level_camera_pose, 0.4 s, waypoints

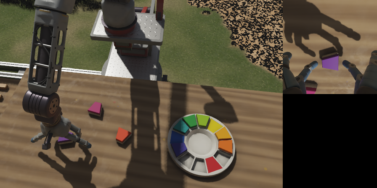R -284 843 390, 0 100 0, -99 0 10, 126, tips 18 -98 131, 18 104 128, -18 43 147, -18 -43 146. Camera 1716, 0 82 58, 100 0 0
R429711348500600500401500510126t500500500i500500500m500500500r500500500

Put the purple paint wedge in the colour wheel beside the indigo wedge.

R429712348t500500501
